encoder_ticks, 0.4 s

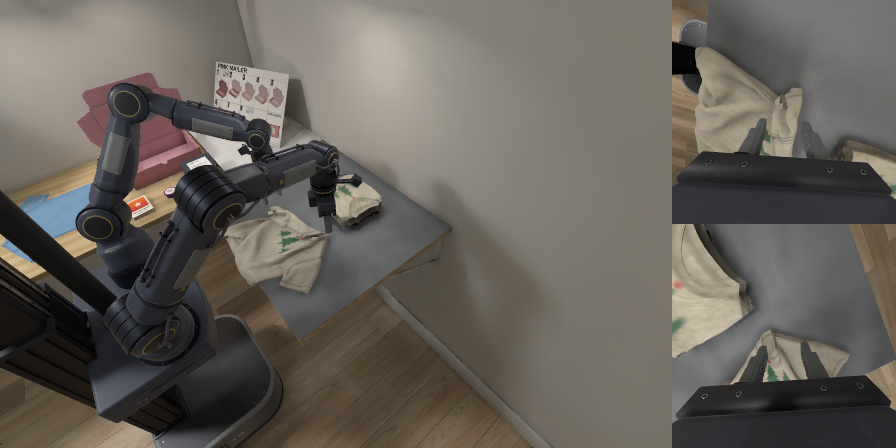R joints -8 42 1 70 -22 74 47, 564 -175 910, -3 -1 -100, -51 -86 3, 47. L joints -18 43 8 80 -24 71 -43, 503 50 900, -5 0 -100, 98 21 -5, 49. Torso joints 430. Base. Camera 225 -729 1582, 38 57 -73, 79 -61 -7
1954,2525,2063,2846,1799,2894,2586,47,1843,2532,2137,2959,1779,2853,1563,49,430,0,0,2048

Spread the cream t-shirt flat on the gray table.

2000,2482,2122,2898,1763,2876,2408,50,1820,2524,2133,2970,1769,2837,1595,49,430,0,0,2048
